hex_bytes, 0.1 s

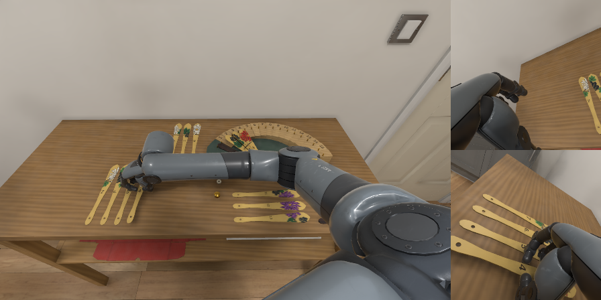R -281 564 362, 0 100 -7, -97 2 23, 6, tips 17 30 107, 25 61 109, 6 45 66, -13 42 59. L -487 274 206, 0 100 0, 42 0 -91, 96, tips 17 13 122, 29 -106 123, 6 -107 125, -18 -107 121. Base. Head -25 46. Camera 569, 0 72 70, 100 0 0

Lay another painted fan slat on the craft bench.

7FD7FE815800800800FFF800800800800800800800800800800800800800800800800800800000800800800800800800800800800800800800800800800800800
